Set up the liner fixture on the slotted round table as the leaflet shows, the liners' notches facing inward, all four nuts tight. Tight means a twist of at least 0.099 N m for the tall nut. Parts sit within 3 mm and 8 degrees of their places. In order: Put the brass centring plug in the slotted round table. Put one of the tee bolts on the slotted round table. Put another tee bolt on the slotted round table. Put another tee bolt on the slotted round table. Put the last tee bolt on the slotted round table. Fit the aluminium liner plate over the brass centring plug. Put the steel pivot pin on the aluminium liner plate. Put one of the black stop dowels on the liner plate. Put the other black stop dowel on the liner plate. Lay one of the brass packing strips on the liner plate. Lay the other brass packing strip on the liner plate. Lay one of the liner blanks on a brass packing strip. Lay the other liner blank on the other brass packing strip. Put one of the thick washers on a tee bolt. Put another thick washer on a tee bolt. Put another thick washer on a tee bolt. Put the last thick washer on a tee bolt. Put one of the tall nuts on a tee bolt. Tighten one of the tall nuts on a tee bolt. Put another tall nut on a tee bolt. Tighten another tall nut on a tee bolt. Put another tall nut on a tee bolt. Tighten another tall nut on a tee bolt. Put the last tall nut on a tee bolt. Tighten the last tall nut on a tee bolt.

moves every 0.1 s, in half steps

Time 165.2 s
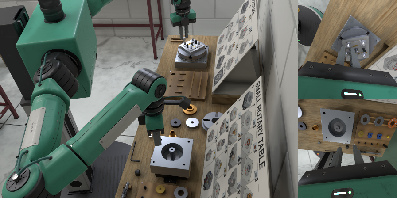C542 R482678401500600500507500400030e413642341 L517695571500600500598500519014e460640645

L504518506
L498512499
hold
hold
hold
L499498502
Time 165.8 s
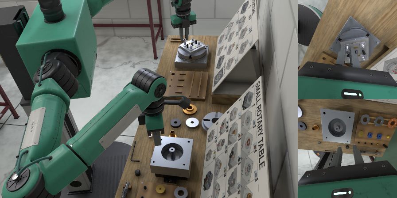C542 R482678401500600500507500400030e413642341 L518698572500600500598500521014e460641645

L498500504
L498502506
L497506503
L497508501
L498510499
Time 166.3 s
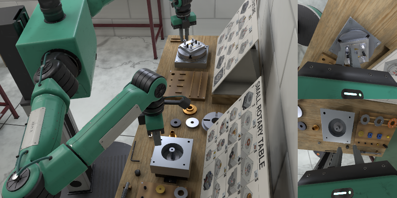C542 R482678401500600500507500400030e413642341 L518700572500600500598500521014e459641645

L498508499
L500506500
L499504502
hold
hold
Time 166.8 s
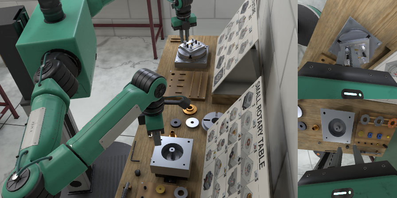C542 R482678401500600500507500400030e413642341 L518701572500600500598500521014e460642645

L497500501500500500514
L497500501500500500507
hold
hold
L498498499500510500500
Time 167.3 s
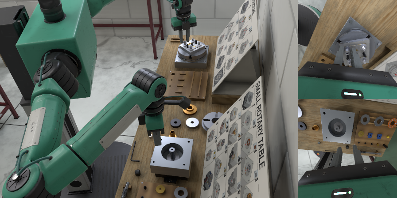C542 R482678401500600500507500400030e413642341 L518701572500600500598500520021e460642645

L498498499500528500500e503492497
L499498497500542500500
L499498497501548498500
L497500497500546500500
L500498496500546500500
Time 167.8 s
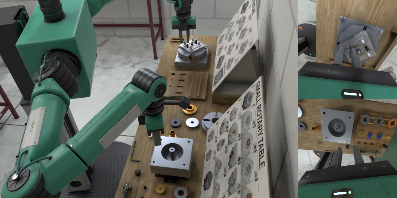C542 R482678401500600500507500400030e413641341 L518701571500600500598500481021e460641645

L502498496500536500480
L498500499500518500500
L497500501
hold
hold
hold
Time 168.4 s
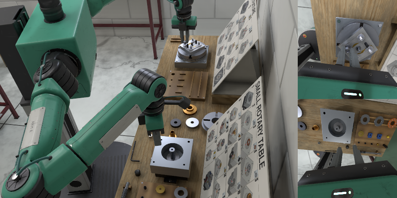C542 R482678401500600500507500400030e413641341 L518701571500600500595500469012e461642644

L498500499500546500500
L498500499500594500500
L497500501500614500500e503496497
L497500501498614499500
L499500502498614499500
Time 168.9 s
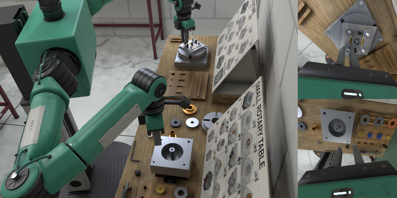C542 R482678401500600500507500400030e413640341 L518701571500600500538500408012e461641644

L499500502498616499500
Re504502500 L499500502500614500500e501498498
L499500502501614498500
L499500502499614497500
L499500502498616499500
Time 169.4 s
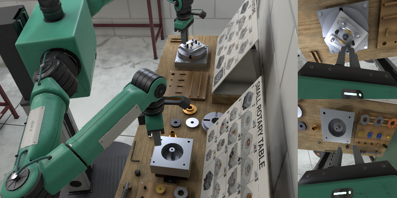C542 R482678401500600500507500400030e413641341 L518701571500600500438500422012e461642644

L499500502500614500500e500498500
L498500499500614500500
L498500499500616500500
L498500499500616500500
L497500501498614499500e502498496
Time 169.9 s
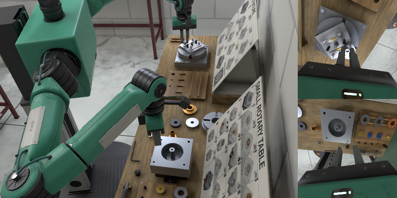C542 R482678401500600500507500400030e413641341 L518701571499600500401499516012e461642644

L497500501498614499500
L497500501500614500500
L497500501500614500500
L499500502500616500500e500496500
L499500502500614500500
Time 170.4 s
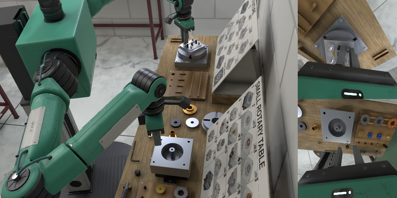C542 R482678401500600500507500400030e413641341 L518701571500600500467500594012e461642644

L499500502500614500500
L499500502500614500500
L498498499500614500500e503496497
L498498499500608500500
L498498499498568499500
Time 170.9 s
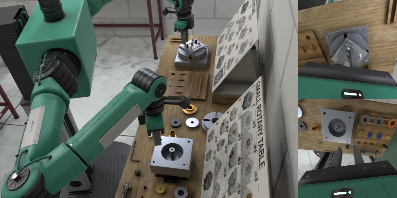C542 R482678401500600500507500400030e413641341 L518701571499600501561500579012e461641644

L498498499498526499500
hold
hold
L497494501500500500515
L497490501500492500508
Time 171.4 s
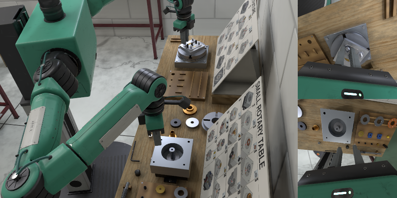C542 R482678401500600500507500400030e413641341 L518701571499600501564500576025e461641644

L497490501498450499500
L497496501499406497500
L497500501500386500500e500496500
L497500501500384500500
L498498499500384500500
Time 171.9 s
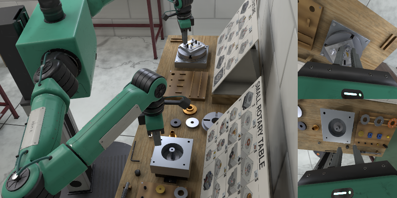C542 R482678401500600500507500400030e413642341 L518700571500600500481500598020e461641644

L498498499500382500500
L499498502500382500500e503500497
L498498504500382500500
L497498503500382500500
L497498501500382500500e500496500
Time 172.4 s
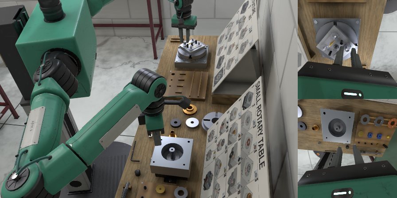C542 R482678401500600500507500400030e413641341 L518700571499600500408499539020e461641644

L497498501500382500500
L497498501501382498500
L497500501501382498500
L499500502500382500500e503498497
L499498502498382499500
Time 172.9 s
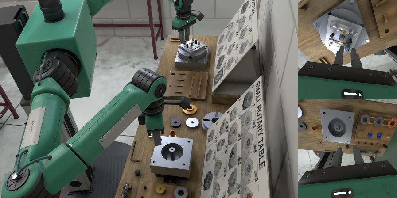C542 R482678401500600500507500400030e413641341 L518700571500600500430500428020e461641644

L498498499500382500500
L497500501500382500500
Re504502500 L499498502501382498500e501496498
L497498501501382498500
L497498501500382500500
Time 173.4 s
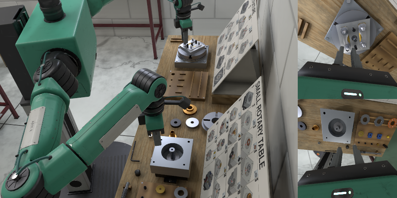C542 R482678401500600500507500400030e413641341 L518700571500600500532500405020e461641644

L497500501500382500500
L497500501500382500500e503498497
L497500501500382500500
L499500502500390500500
L499504502500432500500
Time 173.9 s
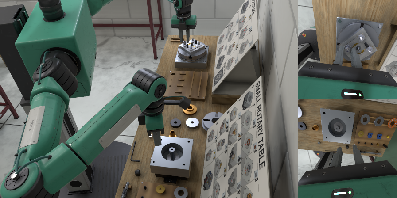C542 R482678401500600500507500400030e413640341 L518701571500600500598500478020e461641644

L497504501500474500480
hold
hold
L497500501
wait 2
Re504500500 L498500499500548500500e503494499
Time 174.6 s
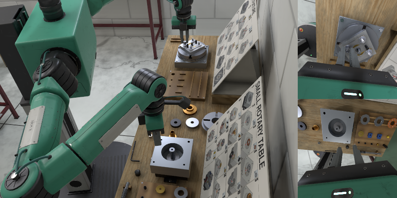C542 R482678401500600500507500400030e413640341 L518701571500600500598500482012e461642644

L498500499500598500500
L497500501500618500500
L497500501498618499500
Re504500500 L497500501498616499500e500498500
L497502501500616500500
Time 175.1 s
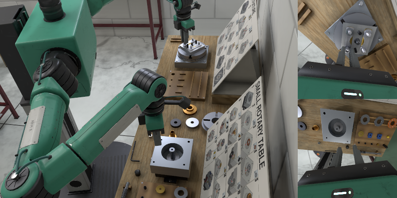C542 R482678401500600500507500400030e413641341 L518701571501600500538500408012e461641645

L498502499500618500500
L496502498499618502500
L496500500499618502500e500500500
L497500501499618502500
L497500501500618500500
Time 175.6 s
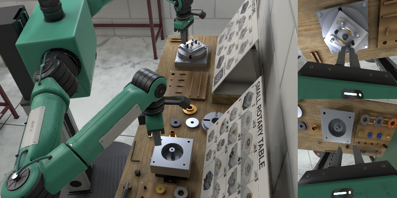C542 R482678401500600500507500400030e413641341 L518701571500600500436500423012e461641644

L497500501500618500500e503502497
L497500501500618500500
L498500499499618502500
Re504502500 L498500499499618502500e503498499
L497500501499618502500
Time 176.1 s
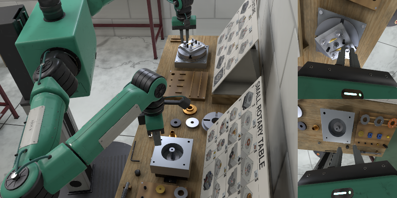C542 R482678401500600500507500400030e413641341 L518701571500600500402500522012e461641644

L497500501498618499500
L499500502498618499500
Re504500500 L499500502500618500500e503496497
L499500502500618500500
L499500502500618500500
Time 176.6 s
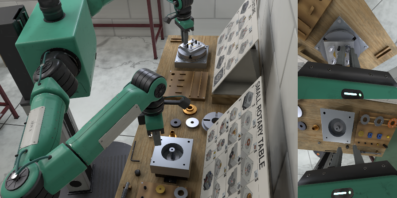C542 R482678401500600500507500400030e413641341 L518701571500600500475500597012e461641644

L499500502500618500500
L499500502500618500500e504496495
L499500502501608498500
L499500502501570498500
hold
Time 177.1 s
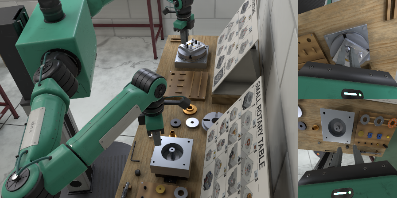C542 R482678401500600500507500400030e413641341 L518701571500600500564500577012e461641644

L499500502500504500500
hold
hold
L499494502501500498514
L499490502501492498508
L497490501500452500500
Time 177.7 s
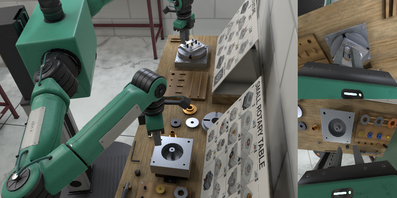C542 R482678401500600500507500400030e413641341 L518701571500600500564500577020e461641644

L497494501500408500500
L497498501500386500500e504494495
L498498499500382500500
L498498499500382500500
L497498501500382500500
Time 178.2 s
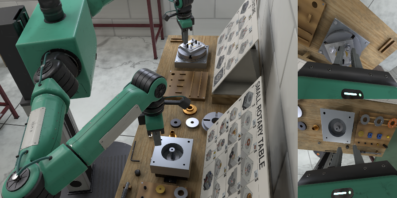C542 R482678401500600500507500400030e413642341 L518700571499600500482500598020e461640644

L497500501501382498500
L498500499501382498500e503496497
L498498499500384500500
L498498499498382499500
L497500501498382499500
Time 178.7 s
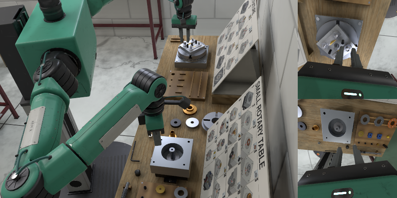C542 R482678401500600500507500400030e413641341 L518700571500600500402500519020e461640644

L497498503500382500500e500498500
L497498503500384500500
L497498501500382500500
L497500501500382500500
L499498502500382500500e500496500
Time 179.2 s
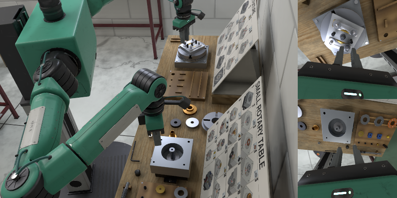C542 R482678401500600500507500400030e413641341 L518700571500600500438500422020e461641644

L499498502500382500500
L497498501500382500500
L498500499501382498500
L500500500501382498500e503494497
L499500502500382500500
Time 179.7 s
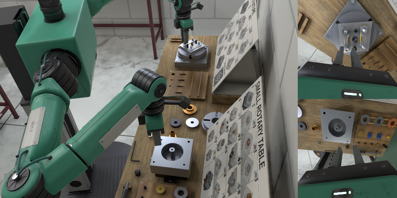C542 R482678401500600500507500400030e413641341 L518700571501600500531500405020e461640644

L497498501500382500500
L497498501500384500500
L499498502500390500500
L499504502500430500500e503500497
L497508501500474500480
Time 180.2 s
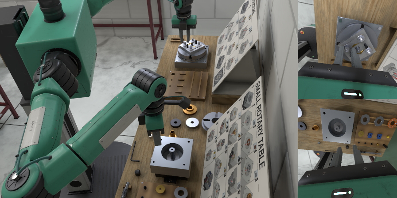C542 R482678401500600500507500400030e413641341 L518701571500600500598500480020e461640644

L497506501
hold
L497504501
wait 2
L497504501499550502500
L497504501499598502500
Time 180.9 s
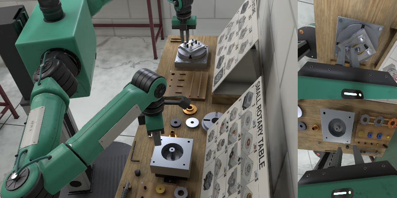C542 R482678401500600500507500400030e413641341 L518701571500600500595500470012e461640644

L497504503500618500500e500502500
L495504502500620500500
L497504503500620500500
L497504503500620500500e501498498
L497504501500620500500
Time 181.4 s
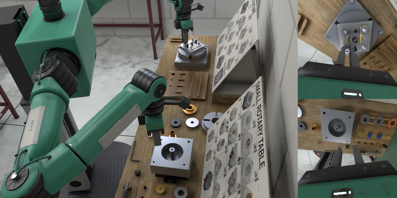C542 R482678401500600500507500400030e413641341 L518701571500600499518499402012e461640644

L497502501500620500500
L497502501500620500500
L497502501500620500500e503500497
L497502501500620500500
L499502502500620500500
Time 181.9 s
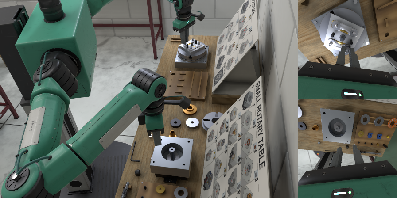C542 R482678401500600500507500400030e413641341 L518701571500600500428500431012e461641644

L499502502500620500500e503500497
L499502502500620500500
L499502502498618499500
L499502502498620499500
L499504502499620497500e501500498
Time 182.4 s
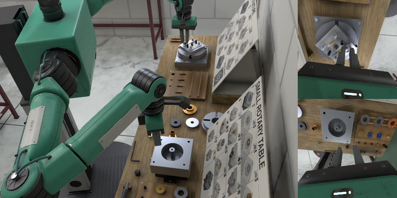C542 R482678401500600500507500400030e413641341 L518701571499600500410499543012e461641644

L499504502501618498500
L499502502500618500500
L500502500500618500500e503502497
L500502500500620500500
L500502500500620500500
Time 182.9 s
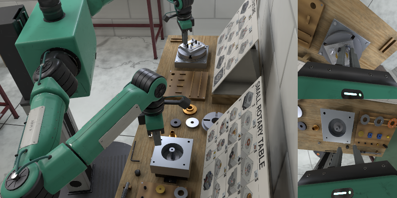C542 R482678401500600500507500400030e413641341 L518701571499600500485500599012e461641644

L499502502498618499500e501498498
L499502502498610499500
L499502502501570498500
L499502502501528498500
hold
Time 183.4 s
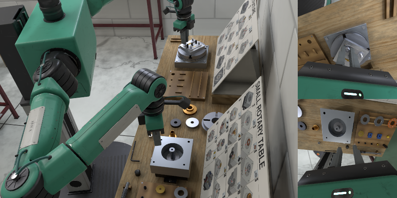C542 R482678401500600500507500400030e413641341 L518701571500600500565500576012e461641644

hold
L497496501500500500514
L497490501500492500508
L497490501501452498500
L497494501501408498500
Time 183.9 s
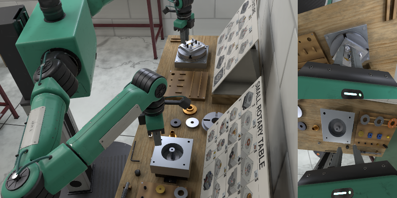C542 R482678401500600500507500400030e413641341 L518700571500600500554500584020e461640644

L497496501500386500500e503498497
L499498502500382500500
Re504498500 L498500499500382500500e501496498
L498500499498382499500
L497496501499384497500
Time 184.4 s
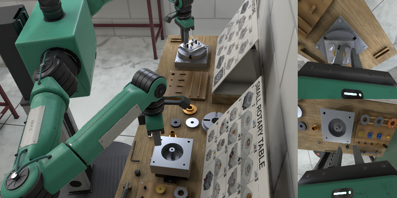C542 R482678401500600500507500400030e413641341 L518700571500600500451500587020e461640644

L497498503500382500500e501496498
L499498502500382500500
L500498500500382500500
L498498499500382500500
L497500501500382500500
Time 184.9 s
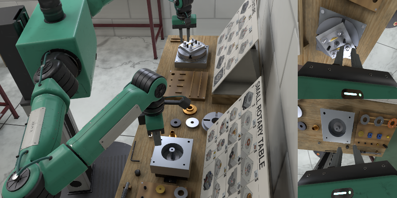C542 R482678401500600500507500400030e413642341 L518700571499600500400499497020e461640644

L499498502500384500500e503496497
L499498502501384498500
L497500501501384498500
Re504502500 L495502502500382500500e500500500
L497498501500382500500
